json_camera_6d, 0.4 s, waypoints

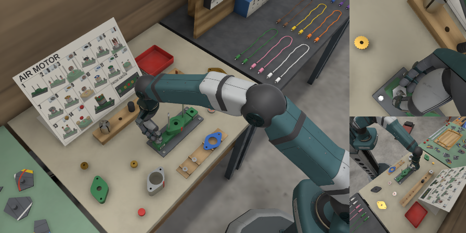R -65 73 1053, 49 74 46, -66 -3 75, 20, tips 17 29 124, 22 64 126, 3 65 126. Base. Camera 964, 0 -58 -82
{"arm": {"position": [-0.065, 0.073, 1.053], "rotation": [-0.569, 0.672, -0.474, -0.662, -0.033, 0.749], "gripper": 0.020, "thumb": [0.017, 0.029, 0.124], "index": [0.022, 0.064, 0.126], "middle": [0.003, 0.065, 0.126]}, "base": [0.000, 0.000, 0.000]}

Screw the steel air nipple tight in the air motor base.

{"arm": {"position": [-0.058, 0.070, 1.055], "rotation": [-0.984, 0.148, -0.103, -0.143, -0.292, 0.946], "gripper": 0.005, "thumb": [0.016, 0.053, 0.115], "index": [0.021, 0.045, 0.119], "middle": [0.004, 0.053, 0.121]}, "base": [0.000, 0.000, 0.000]}
